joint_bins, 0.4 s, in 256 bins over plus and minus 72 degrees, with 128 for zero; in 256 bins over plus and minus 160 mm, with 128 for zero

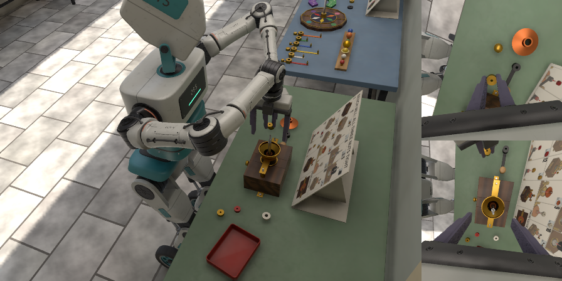R joints 111 12 -89 86 -70 96 -15, 428 -2 238, -1 -1 -100, 100 2 -1, 100. L joints 116 47 -120 122 100 -72 11, 378 196 93, 0 0 -100, 84 53 0, 23. Torso joints 327. Base. Camera 650 -856 1093, -33 62 -71, 92 39 -8

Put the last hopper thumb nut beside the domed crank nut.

129 124 129 124 129 129 128 200 122 135 122 131 117 134 76 26 127 128 128 128
